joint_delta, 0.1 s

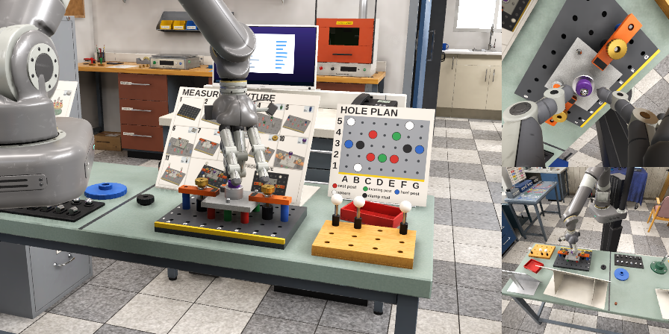R joints -62 36 -27 110 8 47 96, 454 312 103, 1 -5 -100, 8 -100 5, 36, tips 0 -31 176, 30 123 158, 0 29 178, -30 124 158. Torso joints 863. Base. Camera 237 -870 440, 20 94 -26, 98 -21 1

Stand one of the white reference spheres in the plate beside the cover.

R516495488478486534492499t500500500i500501499m500499500r500500500
